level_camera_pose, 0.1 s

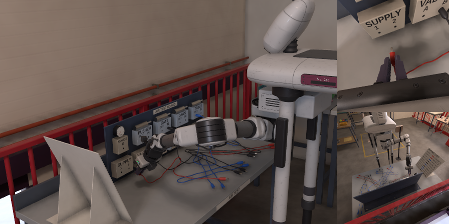R -157 742 1567, -44 77 47, 72 -1 70, 12. Base. Camera 824, -1 29 96, 100 4 0
R461685642456577547572499570012 B500500500

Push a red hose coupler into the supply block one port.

R452688645450577540562500578000
